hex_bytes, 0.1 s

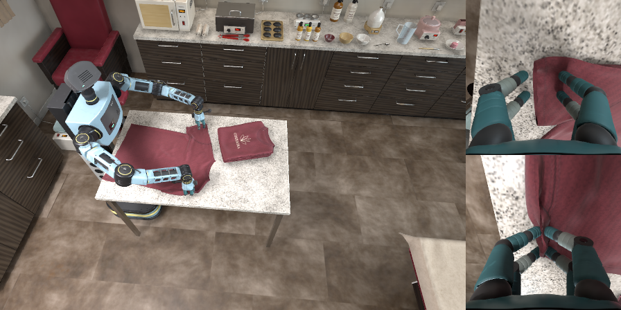R -244 1512 759, 0 100 0, 3 0 100, 1, tips 19 -9 129, 19 8 129, -19 8 129, -19 -7 129. L -219 1521 1294, 0 100 0, 35 0 -94, 44, tips 18 30 131, 19 -30 131, -19 -30 131, -19 30 131. Base. Camera 1540, 1 83 56, 100 -1 0

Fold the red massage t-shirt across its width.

800800800800800800FFF80080080080080080080080080080080080080080080080080080099F800800800800800800800800800800800800800800800
